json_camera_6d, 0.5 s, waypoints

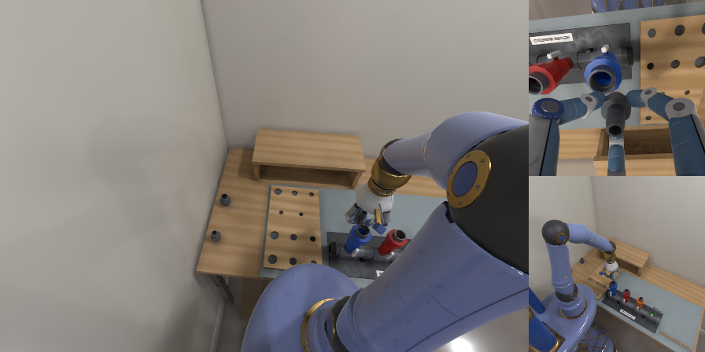R 273 117 651, 2 61 79, -75 -51 41, 27, tips 0 -23 145, 20 9 145, -18 10 144. Base. Camera 842, 0 -62 -79
{"arm": {"position": [0.273, 0.117, 0.651], "rotation": [-0.656, 0.604, -0.452, -0.755, -0.509, 0.414], "gripper": 0.027, "thumb": [0.000, -0.023, 0.145], "index": [0.020, 0.009, 0.145], "middle": [-0.018, 0.010, 0.144]}, "base": [0.000, 0.000, 0.000]}

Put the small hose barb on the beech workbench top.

{"arm": {"position": [0.074, 0.136, 0.695], "rotation": [-0.718, 0.553, -0.423, -0.696, -0.566, 0.442], "gripper": 0.012, "thumb": [0.000, 0.004, 0.131], "index": [-0.008, -0.010, 0.125], "middle": [0.007, -0.007, 0.127]}, "base": [0.000, 0.000, 0.000]}
